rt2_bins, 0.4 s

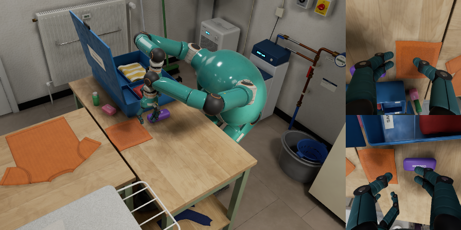R 492 -47 959, 17 -1 -99, -99 0 -17, 47, tips 0 -33 146, 12 32 147, -12 32 147. L 576 71 920, 10 0 -99, 99 0 10, 41, tips 0 30 145, 12 -29 147, -12 -29 147. Base. Camera 1124 1088 1925, -43 -63 -64, -84 54 4

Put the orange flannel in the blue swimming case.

0 128 128 128 128 128 128 160 128 128 128 128 128 128 128 128 128 164 123 102 128 137 128 168 128 128 128 128 128 128 128 128 128 128 128 128
